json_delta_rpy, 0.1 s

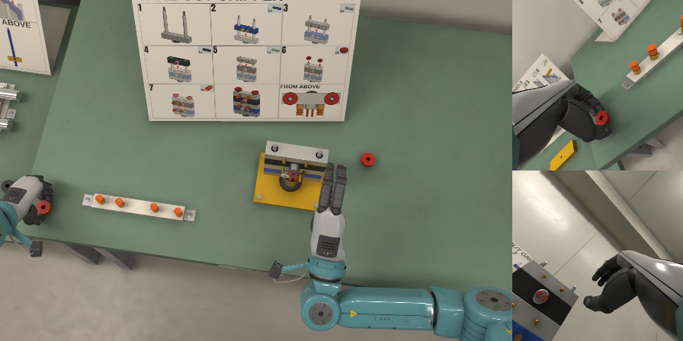R 510 -12 1026, 97 -19 -17, 17 -3 99, 33, tips 15 23 124, 21 71 125, 4 71 125. L 524 546 838, 0 0 -100, -99 17 0, 29, tips 15 -24 124, 21 -67 126, 4 -69 125. Base. Camera 215 135 1960, 32 -2 -95, -3 -100 1

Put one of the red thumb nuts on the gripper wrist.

{"left": {"position": {"x": 0.0, "y": 0.1, "z": -0.7}, "grip": 0.24, "thumb": {"thumb_x": 0.0, "thumb_y": 0.9, "thumb_z": 0.0}, "index": {"index_x": 0.0, "index_y": -1.2, "index_z": 0.1}, "middle": {"middle_x": 0.0, "middle_y": 1.4, "middle_z": 0.0}}}
